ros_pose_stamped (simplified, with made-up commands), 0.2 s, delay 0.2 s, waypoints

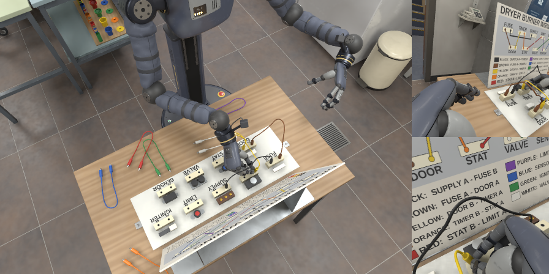R 639 -122 50, 47 51 -72, 71 -71 -3, 0, tips 15 40 123, 16 53 125, 7 43 68, -10 42 60, -21 40 54. L 539 236 140, -15 -79 -59, -96 25 -9, 96, tips 15 12 123, 21 -106 124, 4 -106 125, -13 -107 122, -28 -104 102. Camera 941 -442 1131, -42 20 -89, 51 86 -4
right_pose: {position: {x: 0.6392, y: -0.1222, z: 0.0495}, orientation: {x: -0.859, y: -0.350, z: -0.338, w: 0.157}}
right_gripper: {position: 0.0000}
right_thumb: {thumb_x: 0.0152, thumb_y: 0.0399, thumb_z: 0.1231}
right_index: {index_x: 0.0165, index_y: 0.0533, index_z: 0.1247}
right_middle: {middle_x: 0.0067, middle_y: 0.0435, middle_z: 0.0680}
right_ring: {ring_x: -0.0100, ring_y: 0.0415, ring_z: 0.0603}
right_little: {little_x: -0.0210, little_y: 0.0404, little_z: 0.0545}
left_pose: {position: {x: 0.5388, y: 0.2356, z: 0.1398}, orientation: {x: 0.529, y: -0.718, z: 0.307, w: 0.333}}
left_gripper: {position: 0.0960}
left_thumb: {thumb_x: 0.0150, thumb_y: 0.0120, thumb_z: 0.1231}
left_index: {index_x: 0.0211, index_y: -0.1057, index_z: 0.1242}
left_middle: {middle_x: 0.0040, middle_y: -0.1062, middle_z: 0.1253}
left_ring: {ring_x: -0.0125, ring_y: -0.1069, ring_z: 0.1215}
left_little: {little_x: -0.0281, little_y: -0.1044, little_z: 0.1022}

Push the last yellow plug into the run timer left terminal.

right_pose: {position: {x: 0.6401, y: -0.1215, z: 0.0504}, orientation: {x: -0.859, y: -0.350, z: -0.338, w: 0.157}}
right_gripper: {position: 0.0039}
right_thumb: {thumb_x: 0.0152, thumb_y: 0.0318, thumb_z: 0.1242}
right_index: {index_x: 0.0155, index_y: 0.0619, index_z: 0.1252}
right_middle: {middle_x: 0.0067, middle_y: 0.0435, middle_z: 0.0728}
right_ring: {ring_x: -0.0100, ring_y: 0.0395, ring_z: 0.0638}
right_little: {little_x: -0.0200, little_y: 0.0384, little_z: 0.0576}
left_pose: {position: {x: 0.5395, y: 0.2357, z: 0.1392}, orientation: {x: 0.529, y: -0.718, z: 0.307, w: 0.333}}
